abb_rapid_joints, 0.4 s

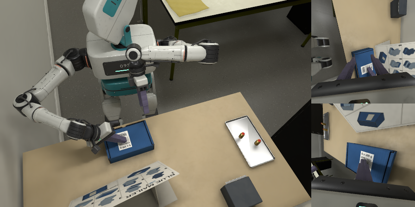R joints 89 44 -79 97 -62 73 -137, 458 -59 80, -9 61 -78, 12 -77 -62, 0. L joints 126 22 -83 121 -77 99 17, 362 58 185, 45 7 -89, 88 13 45, 60. Torso joints 204. Base. Camera 913 -9 1057, -54 12 -84, 19 98 2
T_ROB_R: MoveAbsJ [89.1,43.6,-78.9,96.7,-62.1,73.3,-137.1], vmax, fine, tool0;
T_ROB_R: g_MoveTo 0.0;
T_ROB_L: MoveAbsJ [125.8,21.9,-82.7,120.6,-76.6,98.6,17.2], vmax, fine, tool0;
T_ROB_L: g_MoveTo 60.4;
Set_torso [203.7];
Set_base [0.0,0.0,0.0];

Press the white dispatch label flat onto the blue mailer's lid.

T_ROB_R: MoveAbsJ [89.5,44.4,-79.7,98.2,-61.6,72.8,-136.8], vmax, fine, tool0;
T_ROB_L: MoveAbsJ [125.8,21.9,-82.8,120.7,-76.7,98.6,17.4], vmax, fine, tool0;
